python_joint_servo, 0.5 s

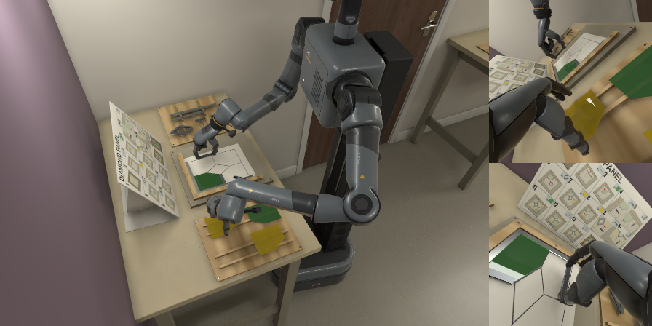R joints 7 14 -40 108 -10 -76 43, 514 -54 59, 1 0 -100, 100 5 1, 31, tips 16 12 123, 26 75 125, 6 44 65, -13 42 58. L joints 11 63 -27 107 88 -56 -59, 495 260 49, 11 0 -99, -21 98 -2, 96, tips 17 9 123, 29 -103 124, 6 -104 124, -13 -40 66. Torso joints 799. Base. Camera 539 942 1061, -13 -67 -73, -98 18 0
right.servo_j([0.130, 0.240, -0.707, 1.882, -0.171, -1.328, 0.751])
right.gripper.move(0.031)
right.move_thumb(0.016, 0.012, 0.123)
right.move_index(0.026, 0.075, 0.125)
right.move_middle(0.006, 0.044, 0.065)
right.move_ring(-0.013, 0.042, 0.058)
left.servo_j([0.192, 1.091, -0.475, 1.876, 1.540, -0.984, -1.026])
left.gripper.move(0.096)
left.move_thumb(0.017, 0.009, 0.123)
left.move_index(0.029, -0.103, 0.124)
left.move_middle(0.006, -0.104, 0.124)
left.move_ring(-0.013, -0.040, 0.066)
torso.move(0.799)
base.move(0.000, 0.000, 0.000)

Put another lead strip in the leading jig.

right.servo_j([0.236, 0.223, -0.806, 1.706, -0.161, -1.244, 0.867])
right.gripper.move(0.016)
right.move_thumb(0.018, 0.019, 0.123)
right.move_index(0.026, 0.068, 0.124)
right.move_ring(-0.013, 0.041, 0.059)
left.servo_j([0.190, 1.093, -0.472, 1.878, 1.543, -0.984, -1.027])
left.move_thumb(0.016, 0.010, 0.123)
left.move_index(0.028, -0.103, 0.124)
